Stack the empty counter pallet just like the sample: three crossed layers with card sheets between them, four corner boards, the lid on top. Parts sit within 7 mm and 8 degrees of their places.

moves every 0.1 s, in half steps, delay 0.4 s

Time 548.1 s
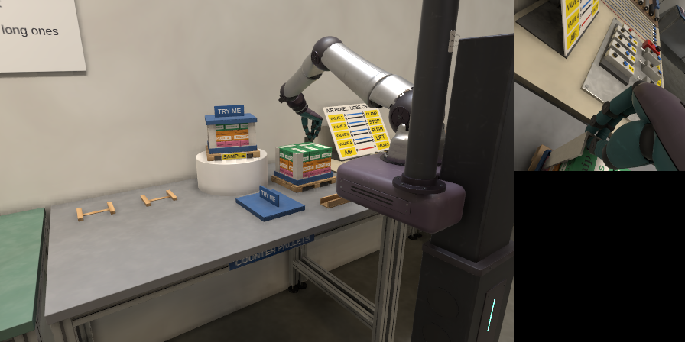C517 R559563603505600501588495547000t515540624i524553626m507554625r490543556l478542551e555482506

hold
R498500499
hold
R501502498
hold
hold
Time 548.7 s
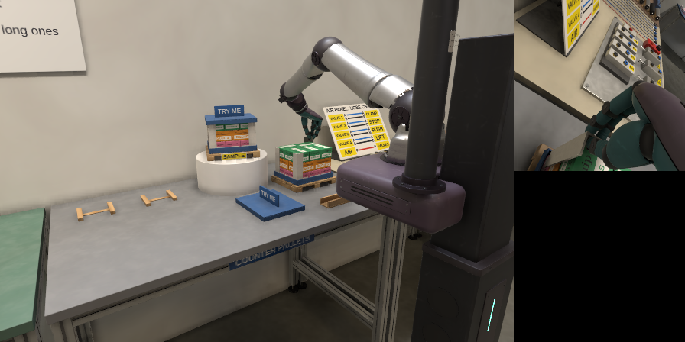C517 R559563603505600501588495547000t515540624i524553626m507554625r490543556l478542551e555482506

hold
R501500498
R503502499
R501504498
R501506498
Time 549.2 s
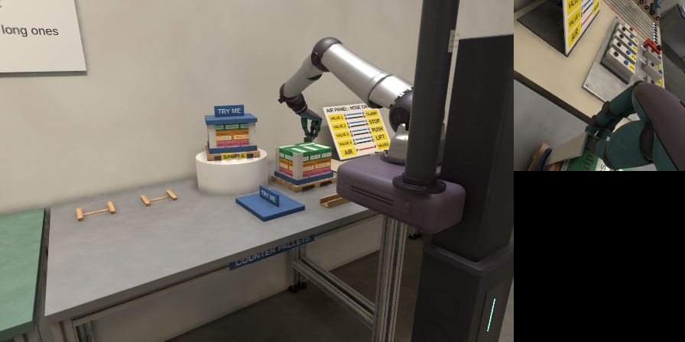C517 R558564603505600501588495547000t515540624i524553626m507554625r490543556l478542551e555482506

R501506498t501510496m499495498
hold
hold
hold
hold
R501496498
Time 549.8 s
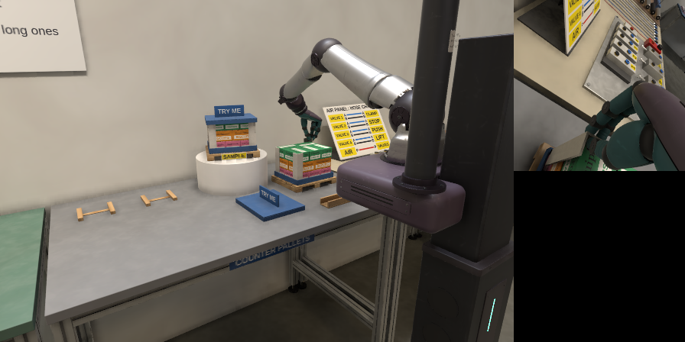C517 R558565603505600501588495547000t515540624i523553626m506554625r490543556l478542551e555483506

R503492499
R504490500498500506500
R510492502494500510500
hold
R506498500497500507500
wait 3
